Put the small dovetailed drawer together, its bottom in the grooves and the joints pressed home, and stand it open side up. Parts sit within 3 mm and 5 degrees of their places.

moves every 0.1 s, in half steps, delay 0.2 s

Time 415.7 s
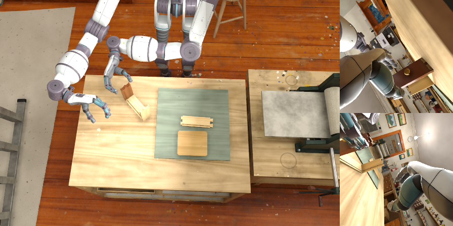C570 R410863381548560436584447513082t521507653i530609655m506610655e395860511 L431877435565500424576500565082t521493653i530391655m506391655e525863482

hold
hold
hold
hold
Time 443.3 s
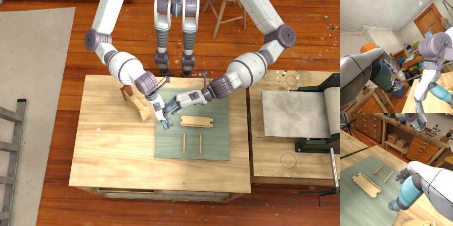C570 R503870385520597511515508401079t521508654i530608655m506608655e407849482 L502815368437572472566569530031t522468653i529416655m506416654e634820465

R595558512490526525500 L504500496500500502500
R571566510492522521500
R548570508493516517500
R522558506495510510500
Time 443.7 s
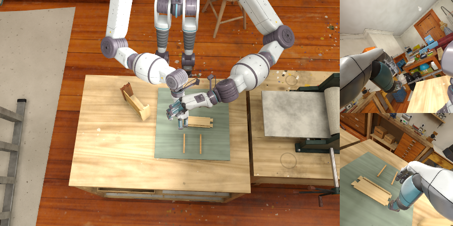C570 R522881387505600502496502400079t521508654i530608655m506608655e428855478 L504814367435571472565571528031t522468653i529416655m506416654e633821465

R506540502e509506507
R498518500
hold
hold
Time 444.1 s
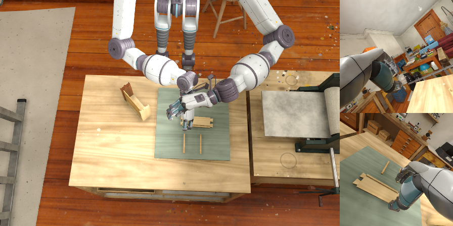C570 R524889387500600500491500400079t521508654i530608655m506608655e432856479 L504814367435571471565571528031t522468653i529416655m506416654e633821466

hold
R502522500500498502500
R504542502
R504546504
